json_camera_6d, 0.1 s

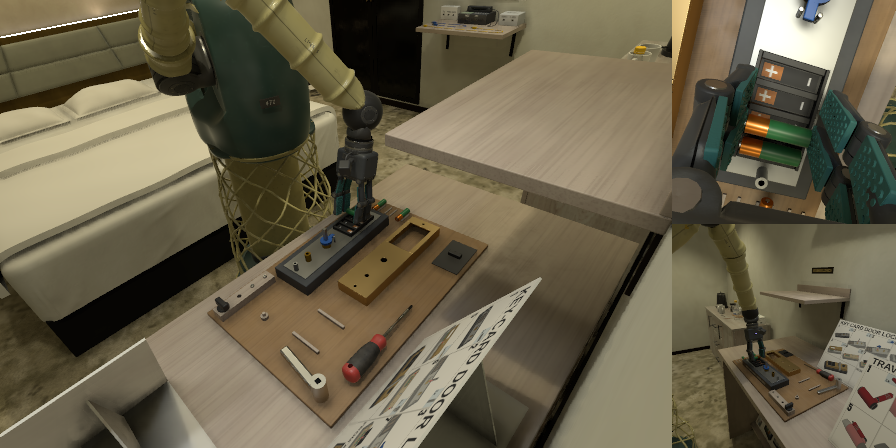R 38 -33 916, -8 90 44, -75 -34 56, 49. Base. Camera 620, -9 -79 -61
{"arm": {"position": [0.038, -0.033, 0.916], "rotation": [-0.655, 0.285, -0.699, -0.751, -0.342, 0.564], "gripper": 0.049}, "base": [0.000, 0.000, 0.000]}

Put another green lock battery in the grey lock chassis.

{"arm": {"position": [0.037, -0.033, 0.919], "rotation": [-0.662, 0.283, -0.695, -0.746, -0.347, 0.569], "gripper": 0.040}, "base": [0.000, 0.000, 0.000]}
